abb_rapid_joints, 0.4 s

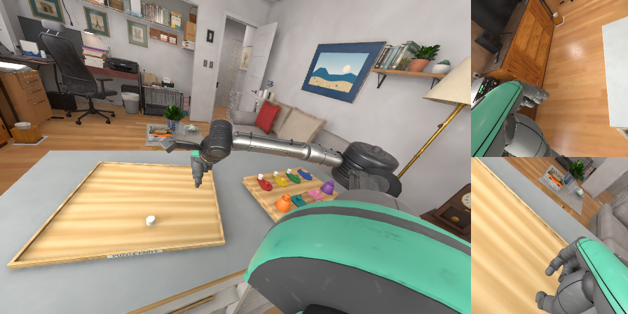R joints 63 98 -44 135 60 -78 76, 461 -371 89, 1 -1 -100, 85 -53 1, 14, tips 15 26 124, 15 67 125, 6 43 74, -10 40 66, -22 39 60. L joints 126 55 -53 109 89 -116 51, 447 220 385, 0 0 -100, -100 0 0, 96, tips 15 12 123, 21 -106 124, 4 -106 125, -13 -107 122, -28 -104 102. Torso joints 151. Base. Head -55 20. Camera 178 -76 415, 43 -77 -47, -79 -57 21
T_ROB_R: MoveAbsJ [62.7,97.6,-44.1,135.0,60.1,-78.3,75.6], vmax, fine, tool0;
T_ROB_R: g_MoveTo 14.4;
T_ROB_R: Set_thumb [15.1,25.9,123.8];
T_ROB_R: Set_index [15.3,67.4,125.3];
T_ROB_R: Set_middle [6.2,43.2,73.9];
T_ROB_R: Set_ring [-9.9,40.1,65.7];
T_ROB_R: Set_little [-21.6,39.4,59.7];
T_ROB_L: MoveAbsJ [126.3,54.7,-53.1,108.8,88.9,-115.6,50.9], vmax, fine, tool0;
T_ROB_L: g_MoveTo 96.0;
T_ROB_L: Set_thumb [15.1,12.0,123.1];
T_ROB_L: Set_index [21.1,-105.7,124.2];
T_ROB_L: Set_middle [4.0,-106.2,125.3];
T_ROB_L: Set_ring [-12.5,-106.9,121.5];
T_ROB_L: Set_little [-28.1,-104.4,102.2];
Set_torso [150.5];
Set_base [0.0,0.0,0.0];
Set_head [-55.2,20.3];

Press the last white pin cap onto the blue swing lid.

T_ROB_R: MoveAbsJ [66.7,73.6,-47.2,137.7,49.5,-98.0,82.0], vmax, fine, tool0;
T_ROB_R: g_MoveTo 14.6;
T_ROB_R: Set_thumb [15.3,25.9,123.7];
T_ROB_R: Set_index [15.2,67.2,125.3];
T_ROB_R: Set_middle [6.1,43.3,74.1];
T_ROB_R: Set_ring [-10.0,40.6,65.1];
T_ROB_R: Set_little [-21.2,39.5,59.0];
T_ROB_L: MoveAbsJ [126.3,54.8,-53.0,108.8,89.0,-115.6,50.9], vmax, fine, tool0;
Set_base [-0.1,0.0,0.0];
